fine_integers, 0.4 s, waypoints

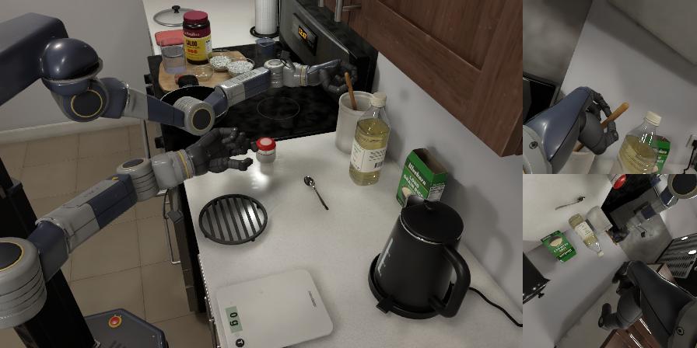R 501 271 301, 92 34 19, -31 93 -19, 27, tips 16 18 106, 16 76 107, 6 44 74, -10 40 66, -21 39 59. L 540 740 239, 91 -33 -26, -42 -78 -47, 1, tips 18 -34 107, 19 -55 108, 7 -45 62, -10 -43 56, -22 -42 51. Camera 845 -332 834, -37 67 -64, 87 49 0
50142,27059,30115,-3800,13250,1326,2732,1569,1762,10629,1619,7623,10744,641,4365,7423,-982,3998,6601,-2117,3888,5935,54023,73963,23911,-22013,10013,-18463,133,1826,-3378,10679,1914,-5530,10831,656,-4491,6219,-1046,-4291,5610,-2197,-4177,5063

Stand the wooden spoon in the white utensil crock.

50138,27044,30120,-3800,13250,1328,2737,1558,1715,10600,1681,7624,10717,642,4365,7433,-989,3996,6567,-2080,3911,5868,54014,73963,23936,-22002,10018,-18458,536,1818,-3041,10711,1871,-5847,10868,656,-4495,6213,-1067,-4317,5605,-2125,-4100,5124
